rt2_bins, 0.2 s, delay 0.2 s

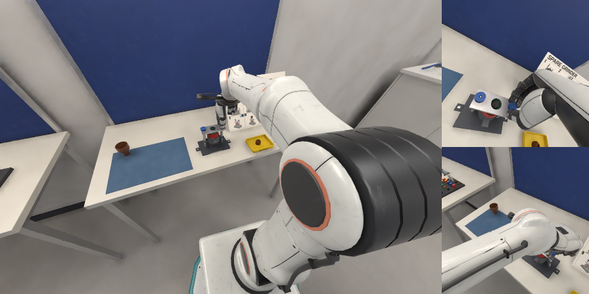R 605 -20 145, 1 1 -100, 99 -15 1, 14, tips 22 46 176, 33 83 178, 8 81 177, -14 61 79, -31 59 72. Camera 19 135 592, 68 -17 -72, -25 -97 0

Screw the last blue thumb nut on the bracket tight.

0 128 128 127 128 129 95 254 128 128 128 128 128 128 128 128 128 128 128 128 128 128 128
